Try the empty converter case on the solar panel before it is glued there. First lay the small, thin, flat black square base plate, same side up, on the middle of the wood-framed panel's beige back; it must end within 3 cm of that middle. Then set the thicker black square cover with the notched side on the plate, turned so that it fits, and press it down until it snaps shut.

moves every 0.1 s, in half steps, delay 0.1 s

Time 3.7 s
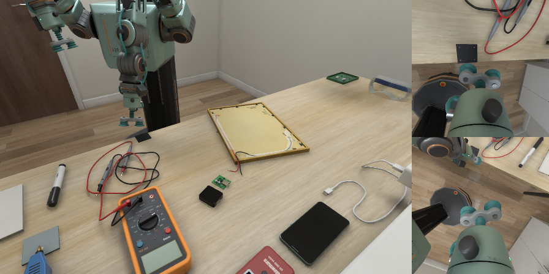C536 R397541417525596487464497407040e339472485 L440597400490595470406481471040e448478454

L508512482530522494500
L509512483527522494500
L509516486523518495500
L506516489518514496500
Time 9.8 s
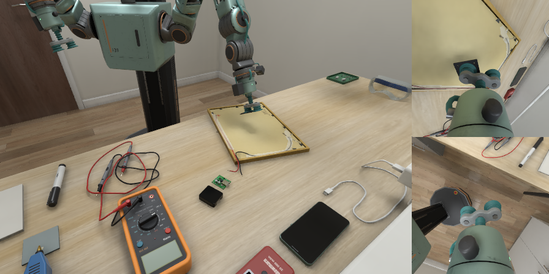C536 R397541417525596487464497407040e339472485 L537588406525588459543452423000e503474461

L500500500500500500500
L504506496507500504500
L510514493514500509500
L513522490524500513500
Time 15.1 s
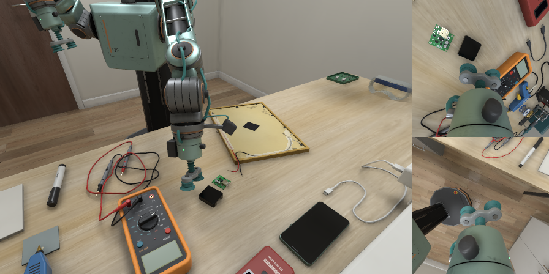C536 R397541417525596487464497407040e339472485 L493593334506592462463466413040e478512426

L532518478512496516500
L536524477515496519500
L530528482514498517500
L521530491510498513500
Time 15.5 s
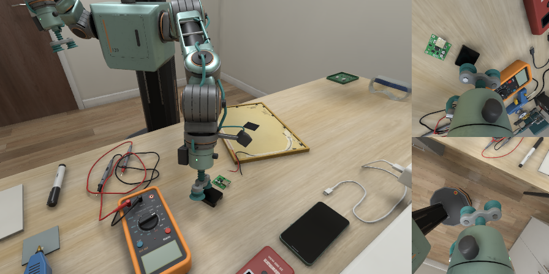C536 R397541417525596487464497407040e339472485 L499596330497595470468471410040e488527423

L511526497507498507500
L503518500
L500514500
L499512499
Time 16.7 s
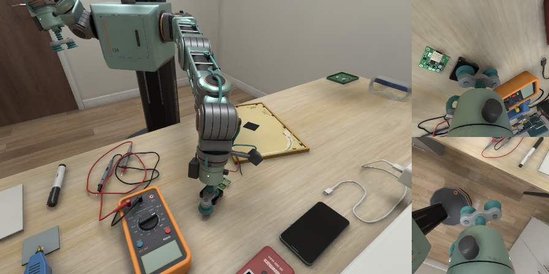C536 R397541417525596487464497407040e339472486 L501603329492597475471474408040e491548423

L500500500497500500460
hold
hold
hold
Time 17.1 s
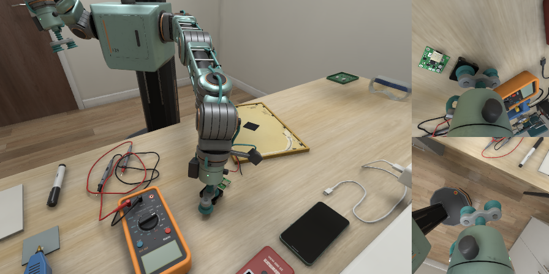C536 R397541417525596487464497407040e339472486 L501603329492596474471473408040e492543423

hold
hold
hold
hold
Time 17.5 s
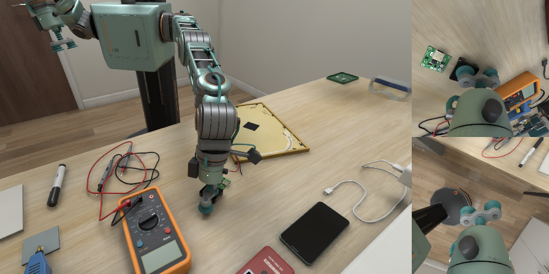C536 R397541417525596487464497407040e339472486 L501603330493597476471475408000e491544422

hold
L502496493
L502488493
L502476496494500500500
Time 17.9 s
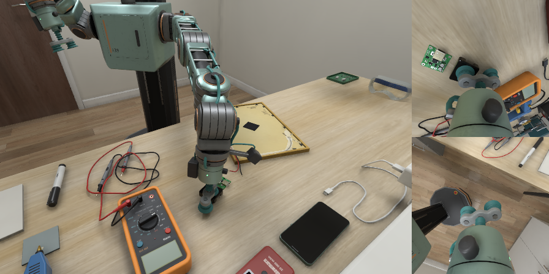C536 R397541417525596487464497407040e339472486 L501603330493597476471475407000e491544422

L501462499493500496500
L504450510492500488500
L509444519490500484500
L514450523492500486500
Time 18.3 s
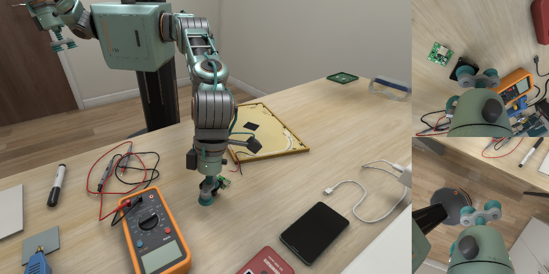C536 R397541417525596487464497407040e339472486 L502596330498597475471475408000e490531423

L512466519495500491500
L510486510494500497500
hold
hold
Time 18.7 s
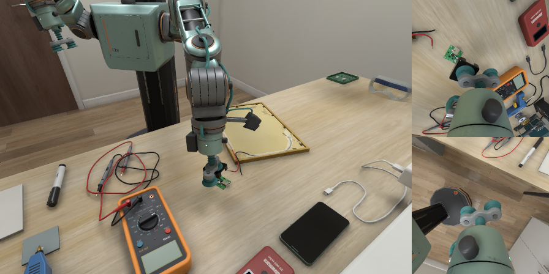C536 R397541417525596487464497407040e339472486 L504588335506596473470476408000e487517426

L499500499494504503500
hold
L501498499493504504500
hold
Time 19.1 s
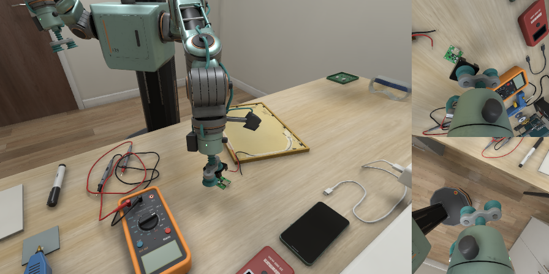C536 R397541417525596487464497407040e339472486 L504588335506596472469475408000e487516426

L500500497
L500498500493502501500
L504486513487502501500
L508472531482502501500
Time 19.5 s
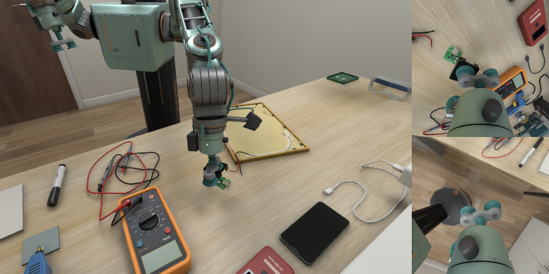C536 R397541417525596487464497407040e339472486 L504588335505596471469474409000e487515426

L514462556472502499500e488394545
L524460574465502498500e487386559
L526464588460500496500e498392568
L527472595460500496500e508408570
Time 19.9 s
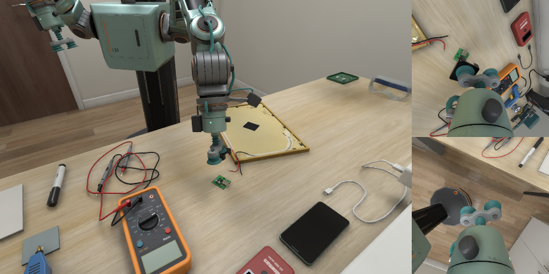C536 R397541417525596487464497407040e339472485 L507581345507589455469460414000e484495435

L530482601469500496500e514426564
L531490603479500498500e523442559
L531500603493502501500e530456552
L531508600508502506500e533466546
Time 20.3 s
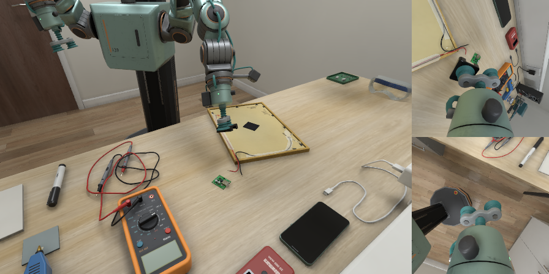C536 R397541417525596487464497407040e339472485 L513577367512578438468444423000e486478449

L530518593522504509500e534476536
L528524584531504512500e536486526
L525528576532504514500e539496518
L524530568532506516500e538502511
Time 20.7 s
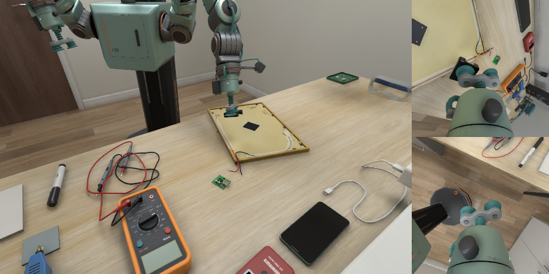C536 R397541417525596487464497407040e339472485 L519579387507587451471454416000e491473456

L522536564532506516500e538510502
L521540560528504515500e540514498
L516538548518504513500e535514497
L510530534508504509500e527512496
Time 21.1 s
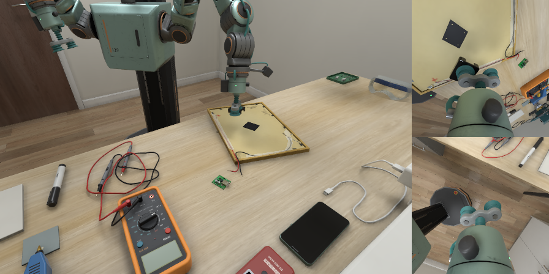C536 R397541417525596487464497407040e339472485 L523586401497596473473473407000e498474457

L507518519e517506500
Le511502503
Le508498506
Le508498506
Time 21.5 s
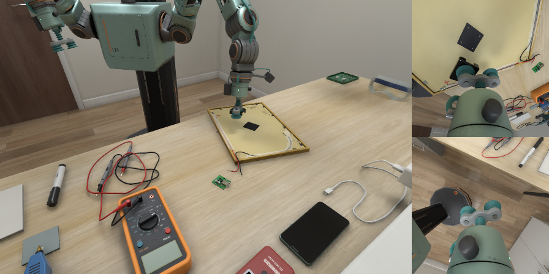C536 R397541417525596487464497407040e339472485 L525590406494598479473478406000e500476456

Le508498506
Le508498506
L503500500
L517502492
L533506485494500503500
L543512481
L544518483491500503500
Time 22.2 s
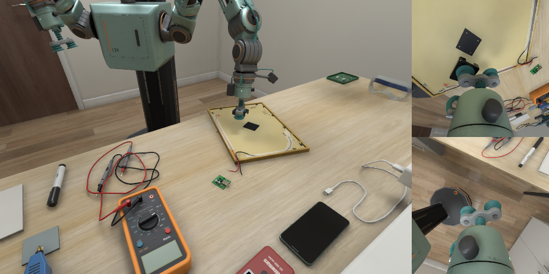C536 R396541417525596487464497407040e339472485 L528591405494598479474478406000e503478455

L536526485
L526532489
L514528492
L506520497
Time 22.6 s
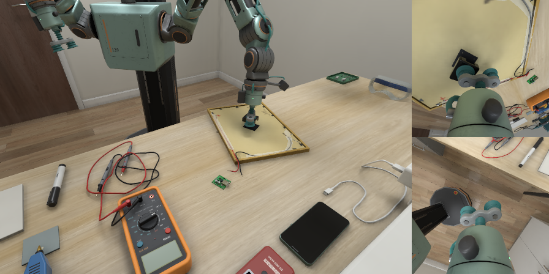C536 R397541417525596487464497407040e339472485 L536596402494597478474477406000e509484452

L500514500
L499510501
L500508500
L500506500
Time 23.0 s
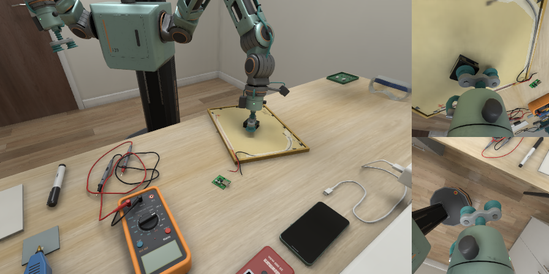C536 R397541417525596487464497407040e339472485 L536600401494597477474476406000e510486450

hold
hold
hold
hold
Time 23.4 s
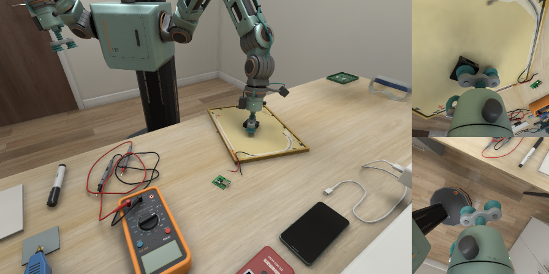C536 R397541417525596487464497407040e339472485 L536600401494597477474477406000e510486450

L501508499
L501512499
L500516500
L500520500
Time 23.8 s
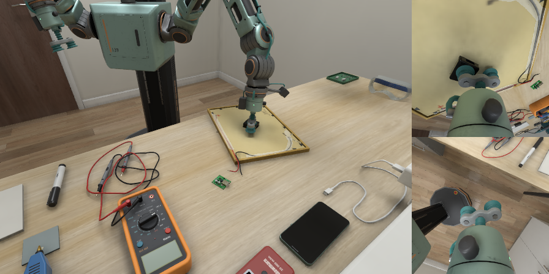C536 R396541417525596487464497407040e339472485 L536601401494597478474478406000e510487450

L500522500
L500524500
hold
L500524500
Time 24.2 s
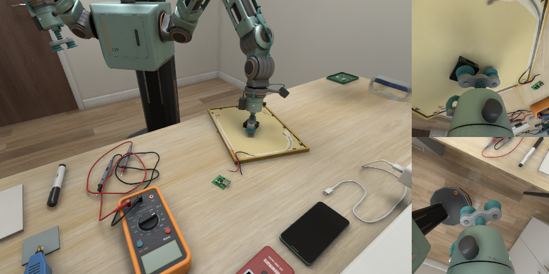C536 R396541418525596487464497407040e339472485 L536601401494598479474478406000e510487449

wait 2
L500512500
L500500500
L501490499
L500482500
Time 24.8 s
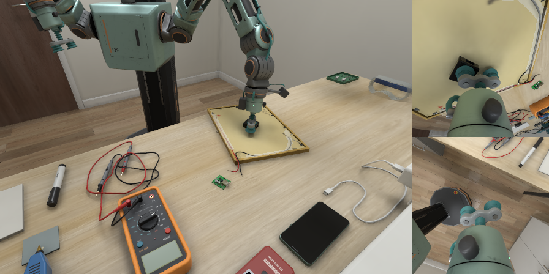C536 R397541417525596487464497407040e339472485 L536601401494597478474477406000e509487449

L500480500
L500484500
hold
hold
